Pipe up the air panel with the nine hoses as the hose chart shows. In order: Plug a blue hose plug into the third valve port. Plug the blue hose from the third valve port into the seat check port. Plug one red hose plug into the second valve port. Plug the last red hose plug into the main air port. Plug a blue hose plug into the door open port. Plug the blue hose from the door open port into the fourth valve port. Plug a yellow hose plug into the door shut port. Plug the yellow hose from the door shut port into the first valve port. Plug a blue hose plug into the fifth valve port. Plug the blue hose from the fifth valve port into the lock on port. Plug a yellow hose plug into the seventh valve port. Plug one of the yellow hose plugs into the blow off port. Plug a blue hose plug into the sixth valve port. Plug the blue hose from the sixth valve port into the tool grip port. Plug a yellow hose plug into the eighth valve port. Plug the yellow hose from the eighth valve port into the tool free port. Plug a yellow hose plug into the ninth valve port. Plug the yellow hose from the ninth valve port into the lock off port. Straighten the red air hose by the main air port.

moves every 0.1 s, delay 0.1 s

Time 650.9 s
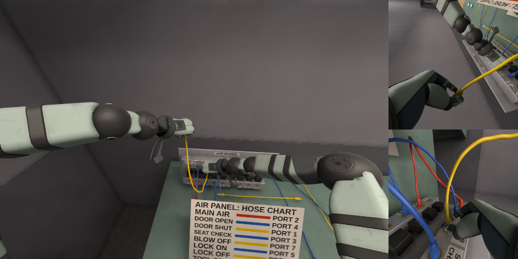C534 R519640360497577563400500496001t519530604i514549605m506538552r491536547e583558293 L492573346493576565405514473003t512471605i513450606m505462553r492464547e415524273

hold
hold
hold
hold
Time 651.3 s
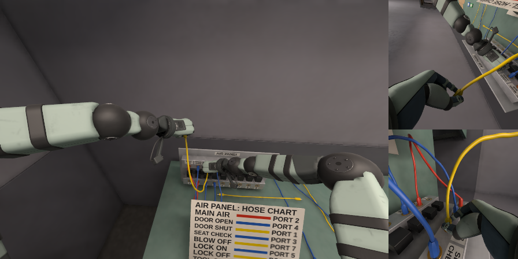C534 R519640360497577563400500496001t519530604i514549605m506538552r491536547e583558293 L492573346493576565405514473003t512471605i513450606m505462553r492464547e415524272

R505501507t499530484i506469482
R505501506t498528487i505472485
R504501505t498525488i505474486
R504501504t498524490i505476488
R504501503t497523490i504477489
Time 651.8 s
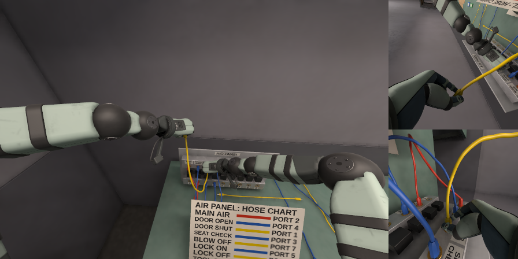C534 R519640359497577564400499496001t518530604i514549605m506538552r491536547e583558292 L492573346493576565405514473003t512471605i513450606m505462553r492464547e415524272

R503501502t498522490
R503501501t498522491i504478490
R503501500t498521491
R503501499i504479490
